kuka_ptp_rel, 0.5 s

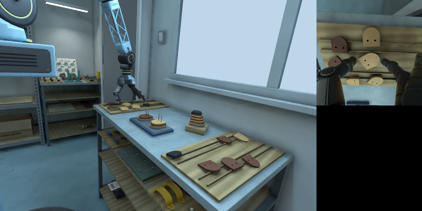R joints -42 51 -10 104 18 26 19, 597 368 39, 1 0 -100, 100 1 1, 70, tips 0 -48 176, 30 124 157, 0 45 178, -30 124 157. Torso joints 554. Base. Camera 134 -631 307, 57 78 -25, 81 -58 7

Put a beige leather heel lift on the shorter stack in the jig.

PTP_REL {A1 0.09, A2 0.80, A3 0.24, A4 -0.28, A5 0.10, A6 -0.54, A7 0.00}
GRIP(70.6)
